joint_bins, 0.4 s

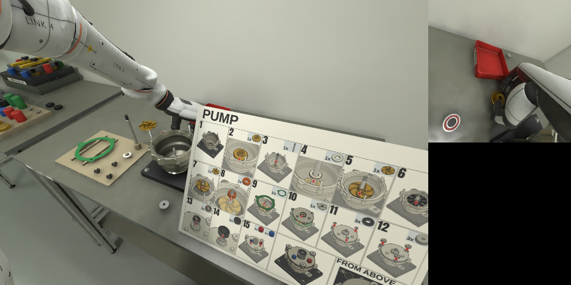R joints -9 28 98 -63 54 82, 703 -8 864, 0 0 -100, 57 -82 0, 13, tips 24 43 154, 25 93 156, 9 61 102, -14 57 91, -30 56 83. Torso joints 455. Camera 136 -216 1321, 76 17 -63, 18 -98 -5

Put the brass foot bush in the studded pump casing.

128 125 128 129 130 125 18 128 128 128 128 128 128 128 128 124 128 128 125 128 129 125 128
